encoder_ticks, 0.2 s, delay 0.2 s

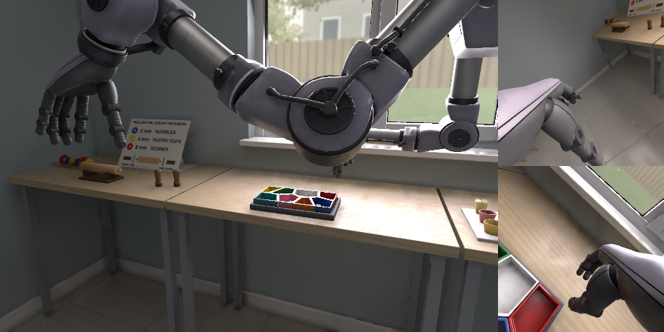R joints -8 15 100 -17 -82 78, 380 -439 114, 0 8 -100, 29 -95 -7, 43, tips 15 18 124, 23 76 125, 5 76 125, -11 40 66, -27 38 59. L joints 30 27 96 27 -89 3, 593 425 352, 0 0 -100, -100 0 0, 96, tips 15 12 123, 26 -105 124, 5 -106 125, -16 -106 122, -40 -102 103. Torso joints 677. Base. Camera 119 773 429, 46 -86 -23, -88 -47 -1
1956,2218,3182,1857,1113,2936,43,15,18,124,23,76,125,5,76,125,-11,40,66,-27,38,59,2386,2356,3146,2354,1041,2082,96,15,12,123,26,-105,124,5,-106,125,-16,-106,122,-40,-102,103,677,0,0,2048

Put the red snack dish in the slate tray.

1871,2320,3285,1924,1129,2899,77,15,-1,124,25,94,125,5,95,125,-11,40,65,-27,38,58,2386,2356,3146,2353,1041,2082,96,15,12,123,26,-105,124,5,-106,125,-16,-106,122,-40,-102,103,677,0,0,2048
